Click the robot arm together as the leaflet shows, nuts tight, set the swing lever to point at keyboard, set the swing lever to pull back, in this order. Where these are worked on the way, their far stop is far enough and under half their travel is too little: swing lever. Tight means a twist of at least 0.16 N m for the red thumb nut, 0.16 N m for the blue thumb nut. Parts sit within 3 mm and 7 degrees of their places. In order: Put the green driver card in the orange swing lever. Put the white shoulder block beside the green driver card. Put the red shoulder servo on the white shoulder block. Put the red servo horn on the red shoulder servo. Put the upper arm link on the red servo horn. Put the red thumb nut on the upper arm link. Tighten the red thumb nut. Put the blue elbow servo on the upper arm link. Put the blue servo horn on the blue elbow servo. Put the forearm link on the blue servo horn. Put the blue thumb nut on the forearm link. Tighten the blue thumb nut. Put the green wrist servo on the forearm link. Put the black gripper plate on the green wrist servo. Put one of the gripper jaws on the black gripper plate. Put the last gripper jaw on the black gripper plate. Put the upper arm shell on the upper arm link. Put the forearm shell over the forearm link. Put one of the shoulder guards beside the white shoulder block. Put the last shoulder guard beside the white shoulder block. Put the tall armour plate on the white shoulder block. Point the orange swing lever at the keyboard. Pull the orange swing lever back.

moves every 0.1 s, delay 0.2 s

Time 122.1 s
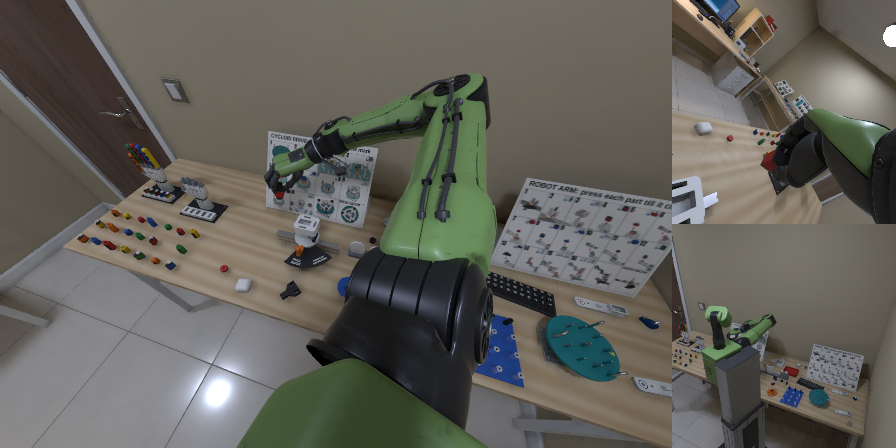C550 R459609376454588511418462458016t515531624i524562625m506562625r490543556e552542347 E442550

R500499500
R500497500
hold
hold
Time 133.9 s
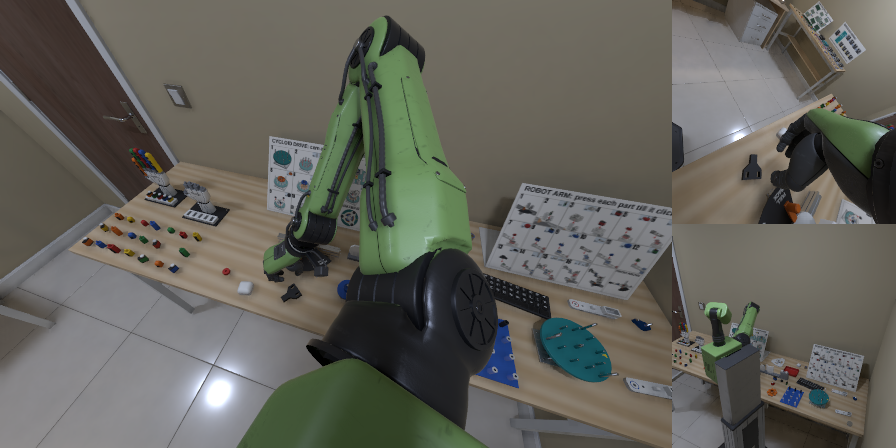C550 R469634319508598517402511486029t515524625i524568625m506569626r490540566e519526350 E442550

B500500496
B498500485
B496500468
B494500452
R503500499 B492500440
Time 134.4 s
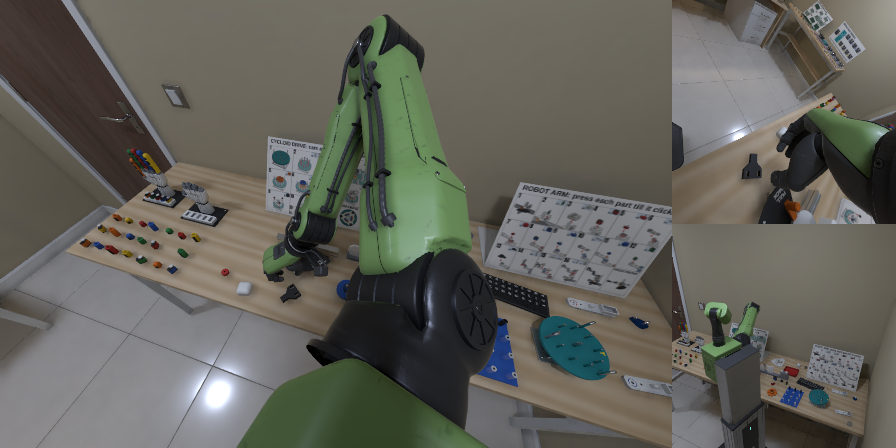C550 R469634319508598517402511486029t515524625i524568625m506569626r490540566e522526349 E442550

B491501431
B490501427
B491501428
B491501434
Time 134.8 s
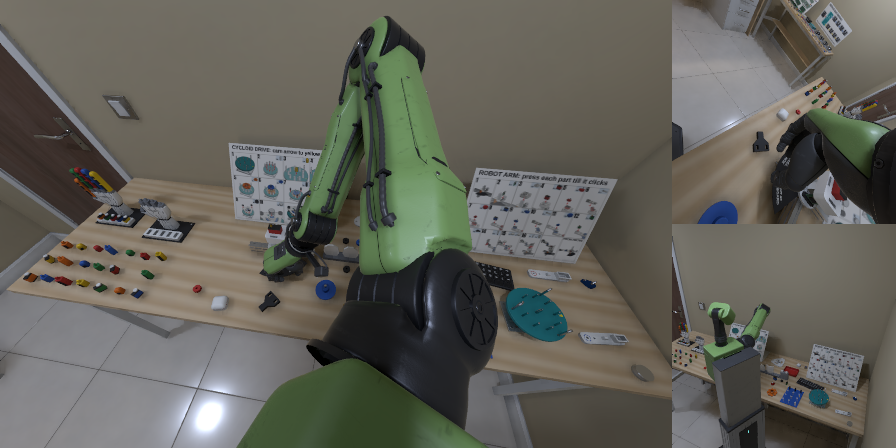C550 R469634319508598517402511486029t515524625i524568625m506569626r490540566e523526349 E442550

B493500443
B494500455
B496500471
R498500500 B498500485
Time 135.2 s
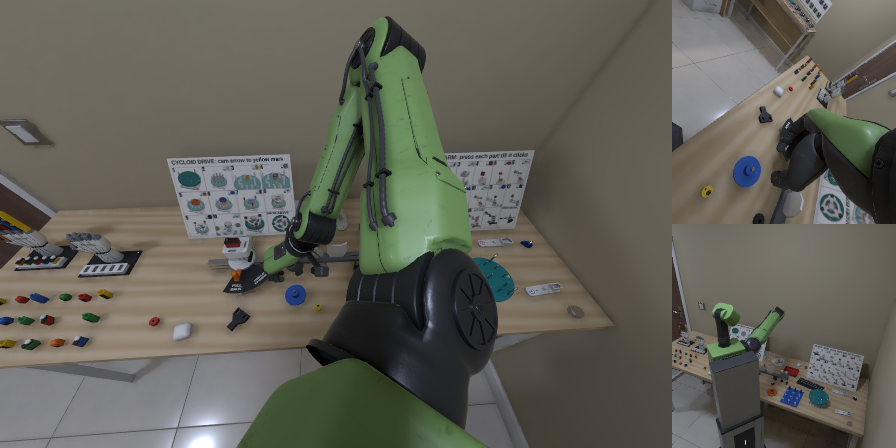C550 R469634319508598517402510486029t515524625i524568625m506569626r490540566e521526350 E442550

B500500487
B500500474
B500500461
B500500461
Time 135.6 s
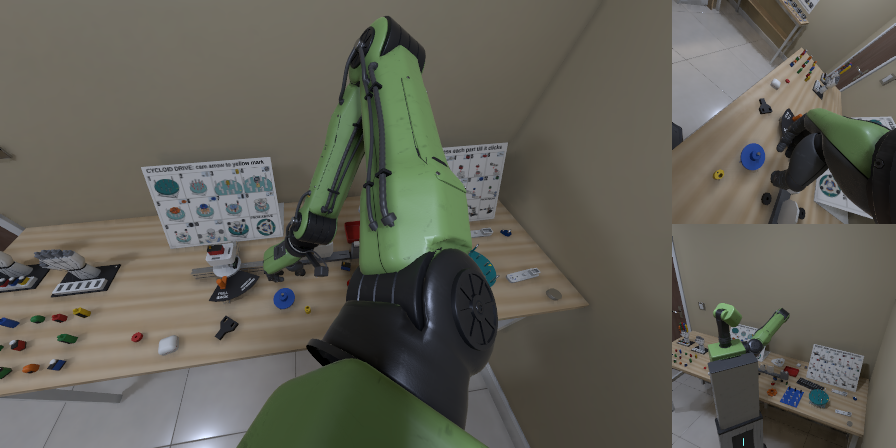C550 R469634319508598517402511486029t515524625i524568625m506569626r490540566e521526350 E442550

B500500475
hold
R497500499
hold
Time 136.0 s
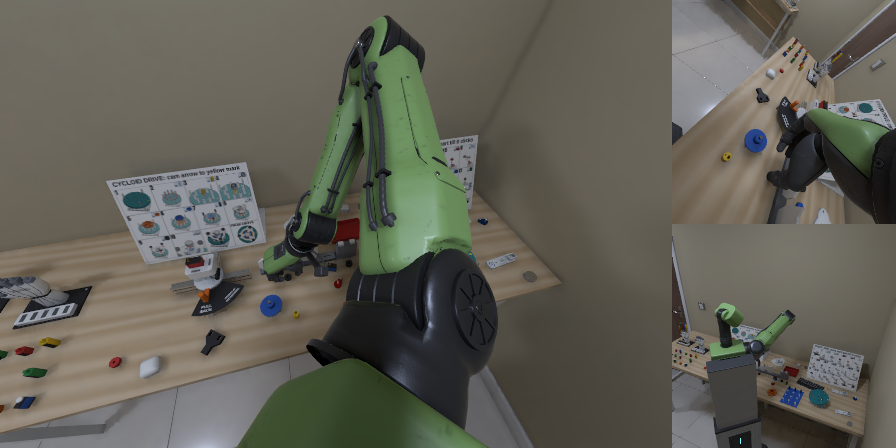C550 R469634319508598517402510486029t515524625i524568625m506569626r490540566e518526350 E442550

hold
hold
hold
hold
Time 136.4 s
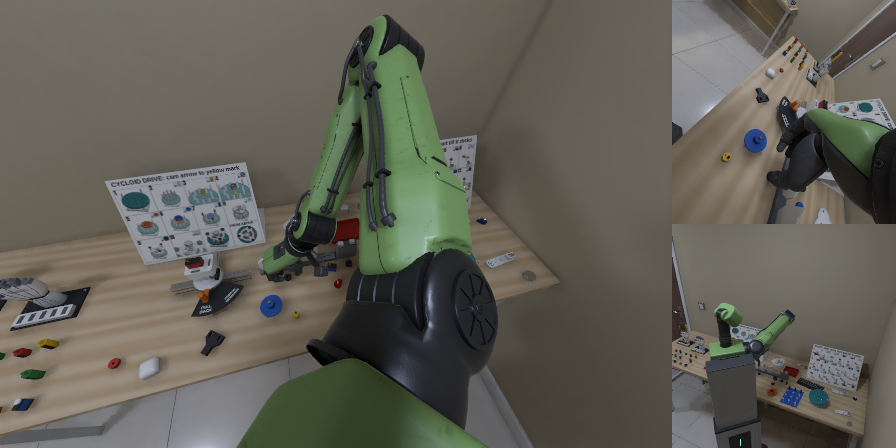C550 R469634319508598517402511486029t515524625i524568625m506569626r490540566e519526350 E442550

R500501501500501500500i500501500
R505507510501505503500t500496500i500505500m501505500
R512514520502511505500
R520520524502515506500
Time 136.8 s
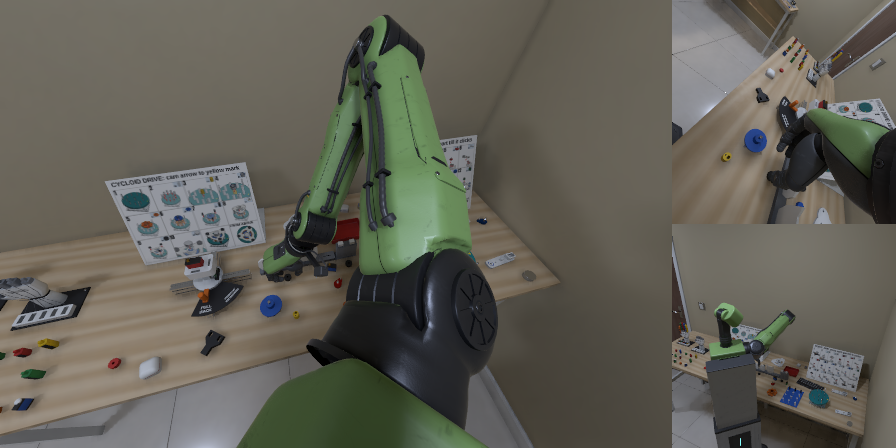C550 R470635320508598517401510487030t515524625i524569625m506569626r490540566e523529351 E442550

R525524524502516505500
R530527520502517502500
R534529515502517500500
R536530508502517498500
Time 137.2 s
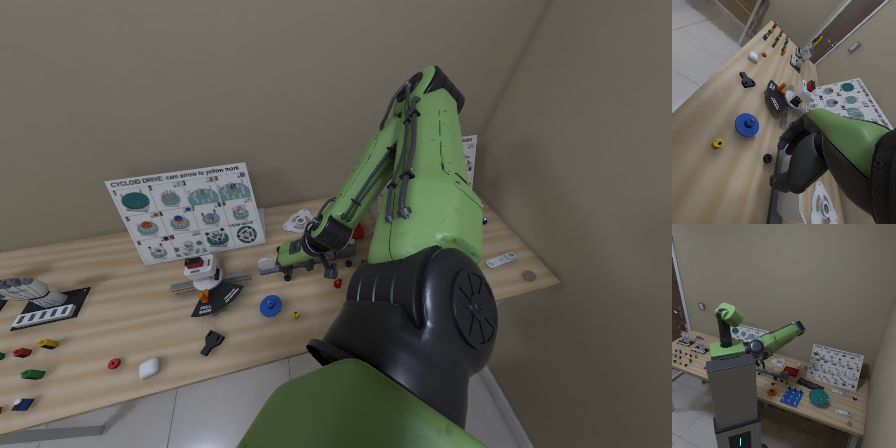C550 R477643329504598519400503508038t515521625i524573625m507574626r490540566e549549348 E442550

R537531503501516497500
R534528499500513497500
R528523496499511497500
R521517494499508497500
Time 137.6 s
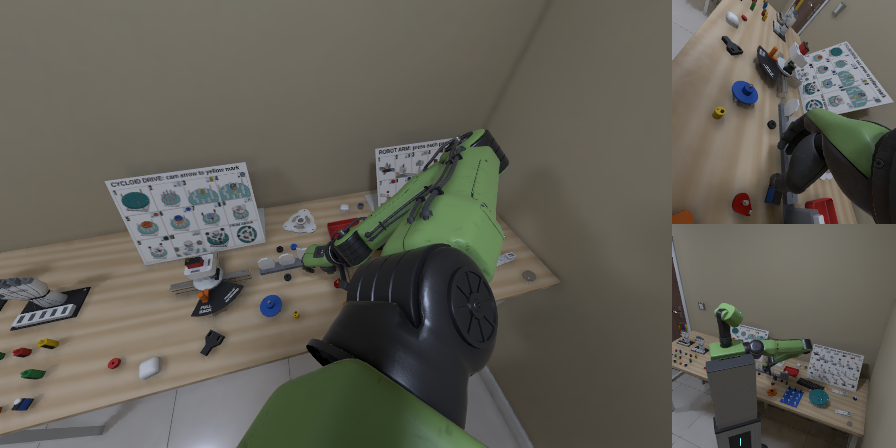C550 R493656333511598518405505531038t515520625i524573625m507574626r490540566e571568334 E442550

R515513494500506497500
R508507497
hold
R500500500
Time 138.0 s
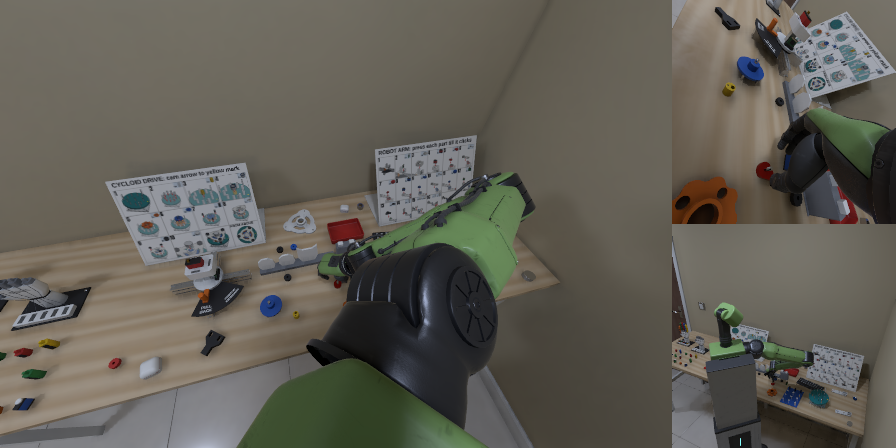C550 R501663330517597516409509541038t515520625i524573625m507574626r490540566e579577324 E442550

hold
R500501499499500500500
R500506499497501503500
R500513500494501505500
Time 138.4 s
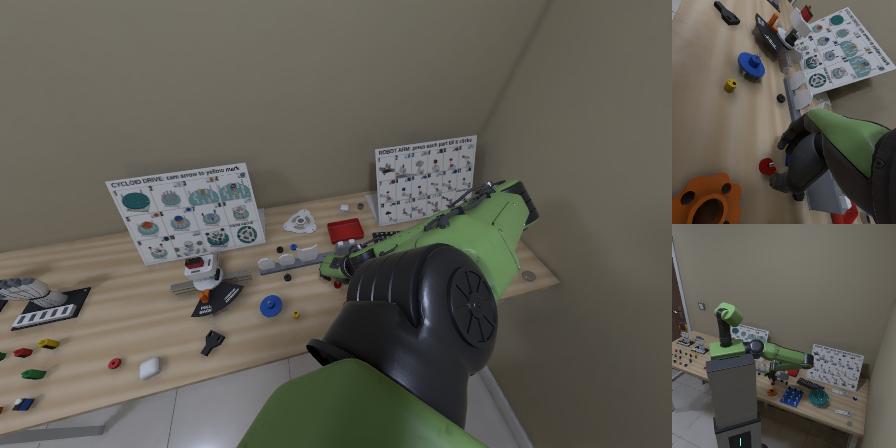C550 R502664330517597516409509541038t515520625i524573625m507574626r490540566e579576324 E442550

R501516502492501507500
R501516504491499508500
R502516504492499509500
R502515502494499509500
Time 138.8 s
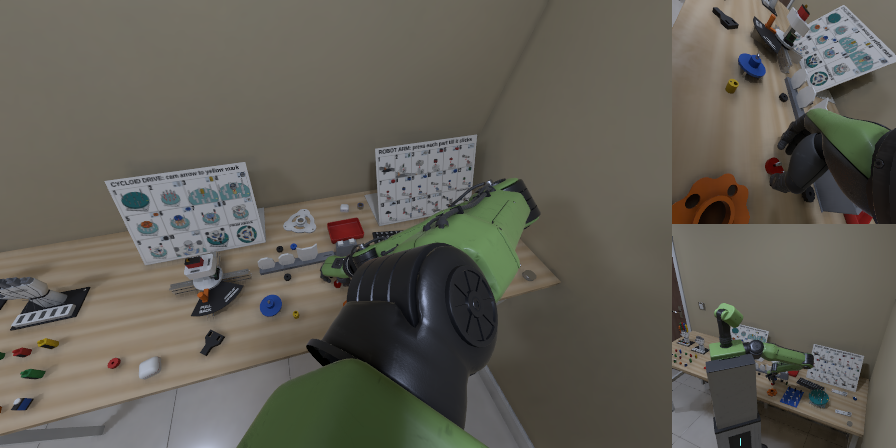C550 R502668330510599507409506542038t515520625i524573625m507574626r490540566e579575325 E442550

R502509500497500507500
R501503500
Rt501506500i500496500m500495500
Rt500506500i500495500
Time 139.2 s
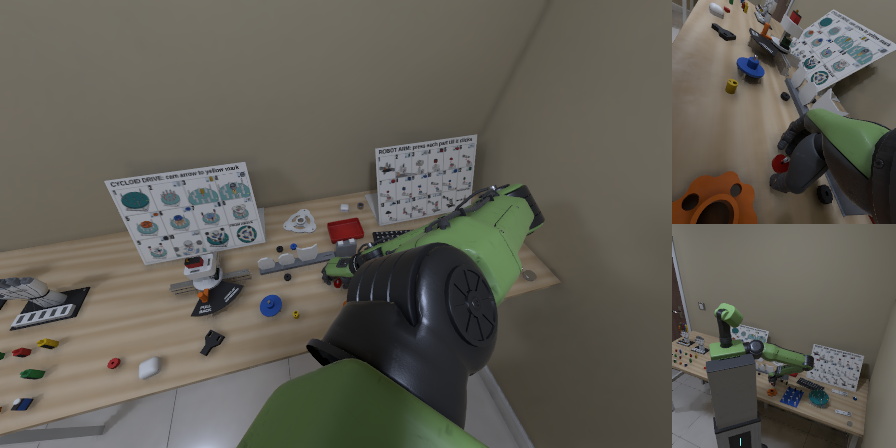C550 R502674331499600500408499540038t515521624i524573625m507574626r490540566e581578321 E442550

Ri500495500m500494500
Rt500507500i500495500m500494500
Ri500495500m500494500
Rt500507500i500495500m500494500
